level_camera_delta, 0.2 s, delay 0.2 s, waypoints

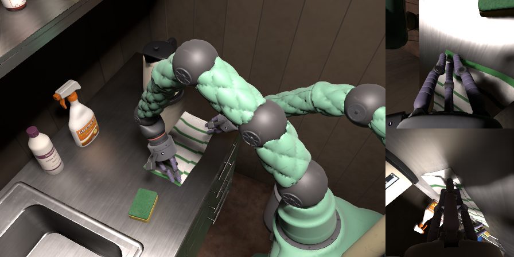R 71 925 772, -57 75 32, 66 66 -37, 19. L -51 927 557, 36 84 -42, -93 27 -25, 18. Camera 1857, 0 77 64, 100 0 0

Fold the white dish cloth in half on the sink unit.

R505495512499499500500 L493496484500499500501
